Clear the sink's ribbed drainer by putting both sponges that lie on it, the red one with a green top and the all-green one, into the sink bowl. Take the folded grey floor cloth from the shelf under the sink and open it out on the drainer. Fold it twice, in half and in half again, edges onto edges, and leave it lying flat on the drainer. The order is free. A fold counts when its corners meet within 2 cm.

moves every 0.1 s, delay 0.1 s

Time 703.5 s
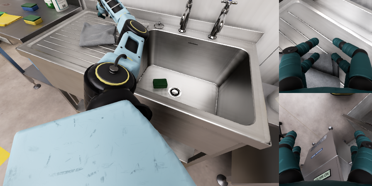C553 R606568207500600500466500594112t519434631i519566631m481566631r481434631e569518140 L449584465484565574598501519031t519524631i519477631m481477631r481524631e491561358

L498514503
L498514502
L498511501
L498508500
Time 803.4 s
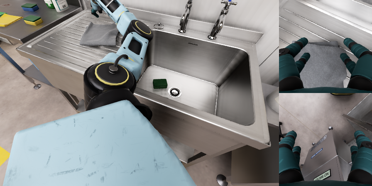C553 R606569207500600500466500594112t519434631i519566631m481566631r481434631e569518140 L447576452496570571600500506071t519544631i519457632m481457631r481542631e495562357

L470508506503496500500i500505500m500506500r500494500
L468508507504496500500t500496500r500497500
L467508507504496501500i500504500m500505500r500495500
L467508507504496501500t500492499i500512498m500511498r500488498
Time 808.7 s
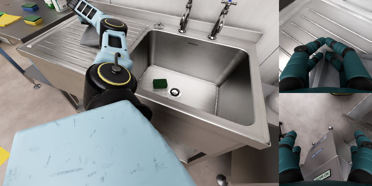C553 R606569207500600500466500594112t519434631i519566631m481566631r481434631e570518140 L421590460488563577599500516000t519505633i519493634m481488633r481507633e476560358

L499499499t500485493i500523488m500521490r500479489
Lt500483491i500526485m500525487r500475486
hold
Li500526485
L498499498500500499500
L497499498500500497500
L494499498501500493500
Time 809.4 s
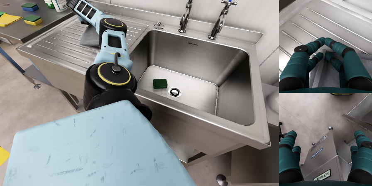C553 R606569207500600500466500594112t519434631i519566631m481566631r481434631e570518140 L421590460489563577599499516000t519504632i519494633m481488633r481506633e475560358

L492499498501500490500
L490499498502500488500
L489499497502500487500
L491499497502500489500m500524488
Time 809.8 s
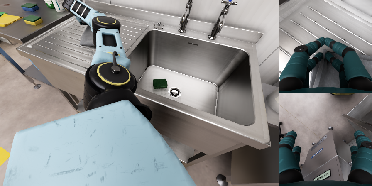C553 R606569207500600500466500594112t519434631i519566631m481566631r481434631e570518140 L418591459496563578598487516000t519504632i519494633m481488632r481506633e468557357

L493499497502500491500
L496498498
hold
hold
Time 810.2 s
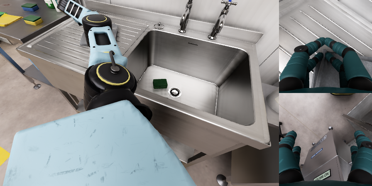C553 R606569207500600500466500594112t519434631i519566631m481566631r481434631e570518140 L417590459500562579597480515000t519504632i519494633m481488632r481506633e464556356

hold
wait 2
L496499498
L494499498r500476486
L494499498t500491495i500517490m500517492r500484491
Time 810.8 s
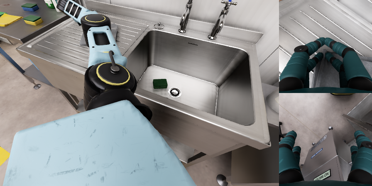C553 R606569207500600500466500594112t519434631i519566631m481566631r481434631e570518140 L416590459500562579597480515000t519504632i519494633m481488632r481506633e463555355

Lt500503498i500502496m500505497r500499496
L498499498t500512499i500491498m500496499r500509498
Lt500512500i500489499m500494499r500510499
Lt500509500m500493499r500509499
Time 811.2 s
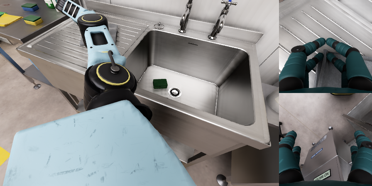C553 R606569207500600500466500594112t519434631i519566631m481566631r481434631e570518140 L415590459501562579597480515009t519514631i519488631m481486631r481513631e462555355

Li500495500m500496500r500505500
Lm500499500r500501500
hold
L498499498500500502500
L497498498500500506500
L495498498500500511500
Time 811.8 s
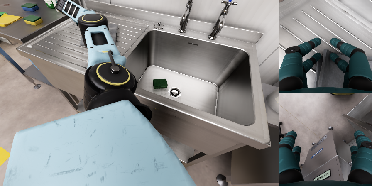C553 R606569207500600500466500594112t519434631i519566631m481566631r481434631e570518140 L415591459500562579597480515018t519517631i519483631m481483631r481517631e462555355

L495497498500500514500
L495498498500499515500
L496498497500499513500
L497498497
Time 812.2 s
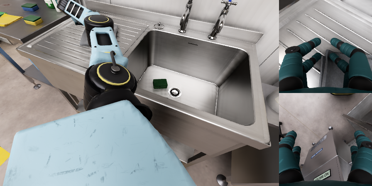C553 R606569207500600500466500594112t519434631i519566631m481566631r481434631e570518140 L413590459491561579599494516018t519517631i519483631m481483631r481517631e468557357

hold
hold
hold
hold
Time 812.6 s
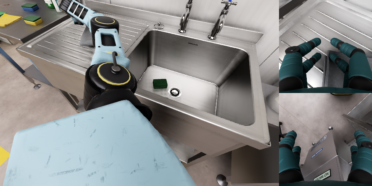C553 R606569207500600500466500594112t519434631i519566631m481566631r481434631e570518140 L413590458487561578599500516018t519517631i519483631m481483631r481517631e470558357

L500497499
L500495499
L500491500501501500500
L501488499
L504486499
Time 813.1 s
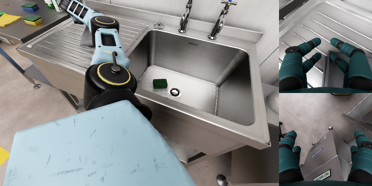C553 R606569207500600500466500594112t519434631i519566631m481566631r481434631e570518140 L413588458488560579599500516018t519517631i519483631m481483631r481517631e469557357

L508486499t500503500i500496500m500496500r500504500
L510488499
L511490499t500505500i500494500m500494500r500505500
L511492498500500500500t500507500i500493500m500493500r500507500
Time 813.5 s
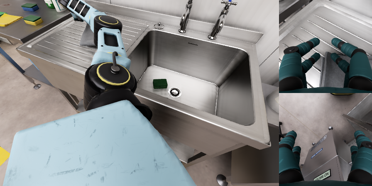C553 R606569207500600500466500594112t519434631i519566631m481566631r481434631e570518140 L416584458488560579599500515025t519521631i519479631m481479631r481521631e472558357

L511492498499500500500t500505500m500495500r500505500
L511492498t500509500i500491500m500491500r500509500
L511493499499500500500t500505500i500495500m500495500r500505500
L512493499499500500500t500510500i500489500m500489500r500511500
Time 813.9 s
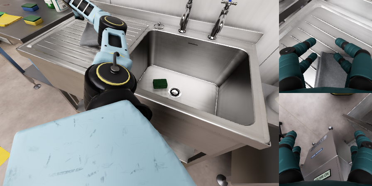C553 R606569207500600500466500594112t519434631i519566631m481566631r481434631e570518140 L420582458488561578599500515042t519530631i519471631m481471631r481529631e476558358

L513493499t500505500i500495500m500495500r500505500
L514493498499500500500t500511500i500488500m500488500r500512500
L515493498499500500500t500505500i500495500m500495500r500505500
L515492498499500500500t500512500i500487500m500487500r500513500
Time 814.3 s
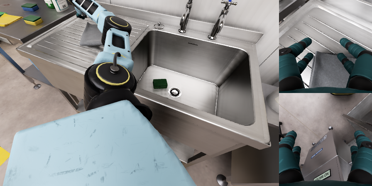C553 R606569207500600500466500594112t519434631i519566631m481566631r481434631e570518140 L424580458488562577599500516062t519540631i519461632m481461631r481539631e480559358

L516492498498500499500t500505500i500494500m500494500r500506500
L516492498t500512500i500487500m500487500r500513500
L516493498t500506500i500493500m500493500r500507500
L516493498499501500500t500513499i500487499m500487499r500513499e508506500
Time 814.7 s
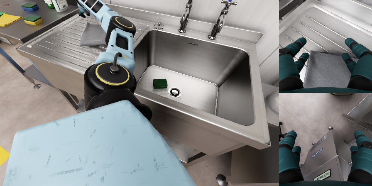C553 R606569207500600500466500594112t519434631i519566631m481566631r481434631e570518140 L429578458488564576599500516084t519551631i519450632m481450632r481550632e483559358

L515492498499501500500t500506499i500493499m500493499r500507499e509504499
L516493499t500513500i500486500m500486500r500514500e508503500
L514493498499500499500i500489500r500511500
L512494498499500500500
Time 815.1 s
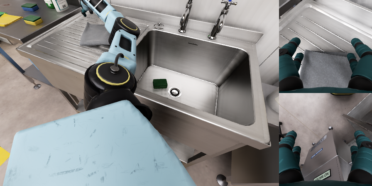C553 R606569207500600500466500594112t519434631i519566631m481566631r481434631e570518140 L434576458488564576599500515111t519564631i519436632m481437631r481563632e486560358

L508496498
L504497499
hold
hold
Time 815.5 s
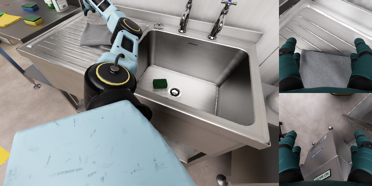C553 R606569207500600500466500594112t519434631i519566631m481566631r481434631e569518140 L436575458488565575599500515111t519566631i519433631m481434631r481566631e487561358

hold
L503500500
L507501501500501500500
L514503504500503500500
L520504507501505501500
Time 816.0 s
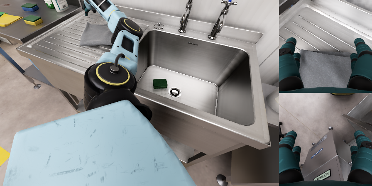C553 R606569207500600500466500594112t519434631i519566631m481566631r481434631e570518140 L438576458489565575599500514111t519566631i519433631m481434631r481566631e488561358

L525505510501506501500
L529506512501506502500
L530507512501507502500
L531507512502507502500
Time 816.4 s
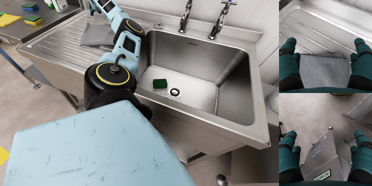C553 R606569207500600500466500594112t519434631i519566631m481566631r481434631e569518140 L447578462493564576600502508111t519566631i519433631m481434631r481566631e490561358

L531507512502507502500e511498499
L530507513502507502500e509496499
L531507513502507502500
L531507513502507502500
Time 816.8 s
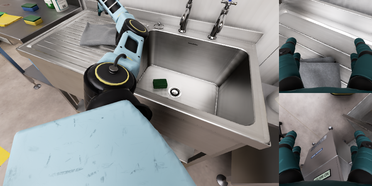C554 R606568204500600500466500594112t519434631i519566631m481566631r481434631e569518137 L457580463497563578600504500111t519566631i519433631m481434631r481566631e493560354

L530507512501507501500
L527506511501506501500
L522504508501505501500
L516503505501504501500
